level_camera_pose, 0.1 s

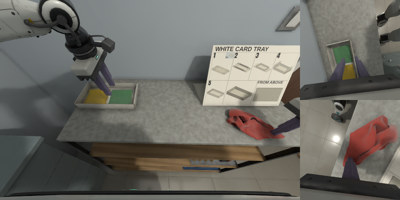R 567 442 198, 0 100 0, -20 0 98, 0. L -171 296 329, 7 98 18, -8 19 -98, 40. Base. Head 0 49. Camera 1350, 0 75 66, 100 0 0
R642610299500600500480500598000 L457574332507598518492519402040 B500500500 E500500

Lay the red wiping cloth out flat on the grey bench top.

R643611297500600500489500599000
